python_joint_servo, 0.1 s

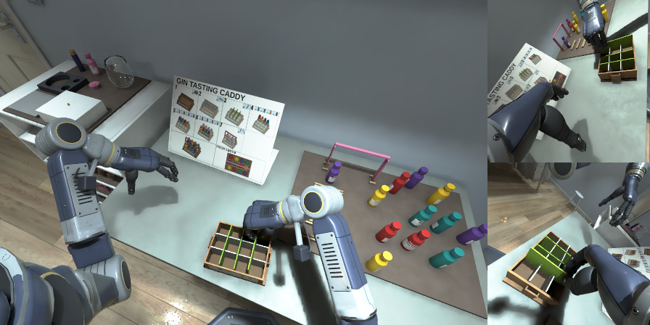R joints -5 7 -14 103 38 -91 -60, 356 4 94, 1 5 -100, 8 100 6, 0, tips 16 39 124, 24 52 125, 7 51 125, -10 43 55, -22 42 51. L joints 43 29 -13 97 50 -115 -65, 428 300 183, 0 0 -100, -50 87 0, 96, tips 15 12 123, 21 -106 124, 4 -106 125, -13 -107 122, -28 -104 102. Torso joints 634. Base. Camera 109 10 710, 63 8 -78, 12 -99 0
right.servo_j([-0.081, 0.125, -0.246, 1.796, 0.662, -1.580, -1.040])
right.gripper.move(0.000)
right.move_thumb(0.016, 0.039, 0.124)
right.move_index(0.024, 0.052, 0.125)
right.move_middle(0.007, 0.051, 0.125)
right.move_ring(-0.010, 0.043, 0.055)
right.move_little(-0.022, 0.042, 0.051)
left.servo_j([0.751, 0.509, -0.233, 1.686, 0.866, -2.015, -1.137])
left.gripper.move(0.096)
left.move_thumb(0.015, 0.012, 0.123)
left.move_index(0.021, -0.106, 0.124)
left.move_middle(0.004, -0.106, 0.125)
left.move_ring(-0.013, -0.107, 0.122)
left.move_little(-0.028, -0.104, 0.102)
torso.move(0.634)
base.move(0.000, 0.000, 0.000)

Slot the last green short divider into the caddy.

right.servo_j([-0.082, 0.120, -0.246, 1.786, 0.660, -1.568, -1.049])
right.move_thumb(0.016, 0.054, 0.118)
right.move_index(0.022, 0.046, 0.122)
right.move_middle(0.006, 0.042, 0.120)
right.move_ring(-0.010, 0.044, 0.055)
right.move_little(-0.021, 0.042, 0.051)
